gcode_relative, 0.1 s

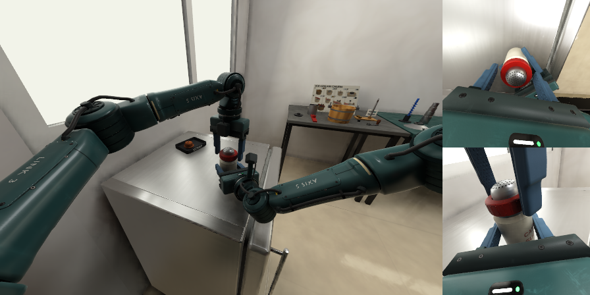R 545 77 903, 86 49 -14, 50 -87 0, 60. L 537 73 960, -1 0 -100, -36 -93 0, 74. Base. Camera 119 17 1208, 87 17 -47, 19 -98 0

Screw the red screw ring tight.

T1 G91 G1 X0.0 Y0.0 Z0.0 A0.0 B0.0 C0.0 S49.6
